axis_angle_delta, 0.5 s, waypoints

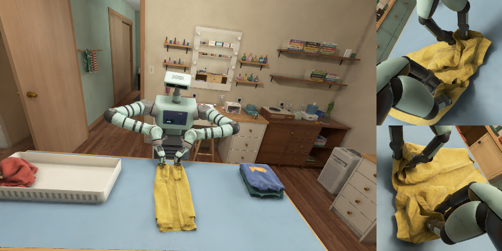R 485 -77 843, 1 0 -100, 91 41 1, 0, tips 14 38 102, 17 51 105, 2 48 104. L 485 31 845, 1 0 -100, -76 65 -1, 0, tips 15 -36 102, 18 -49 105, 7 -47 104. Base. Camera 1373 -48 1514, -91 12 -41, 8 99 11

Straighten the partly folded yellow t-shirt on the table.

right position: 0.3 0.3 2.3; rotation: -0.26 0.97 0.01 0.6; thumb: 0.4 3.0 -2.0; index: -0.2 -2.7 -1.4; middle: 0.1 -1.2 -0.6
left position: -1.2 3.4 2.3; rotation: 0.03 0.02 1.00 5.5; thumb: 0.3 -3.0 -2.0; index: -0.2 2.6 -1.4; middle: -0.2 1.2 -0.7
